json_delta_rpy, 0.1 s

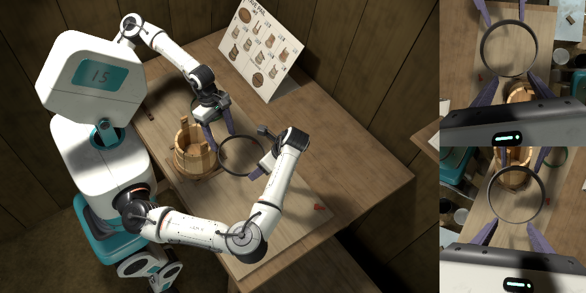R 459 -244 223, -9 32 -94, 97 26 -1, 81. L 414 -81 222, 9 -33 -94, -96 -27 1, 81. Base. Camera 2 -705 1299, 30 47 -83, 84 -54 0

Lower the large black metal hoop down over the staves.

{"right": {"position": {"x": -7.2, "y": 14.5, "z": 7.9}, "rotation": {"roll": 0.1, "pitch": 0.0, "yaw": -0.5}}, "left": {"position": {"x": -6.4, "y": 15.2, "z": 8.2}, "rotation": {"roll": -0.2, "pitch": -0.1, "yaw": -0.7}}}
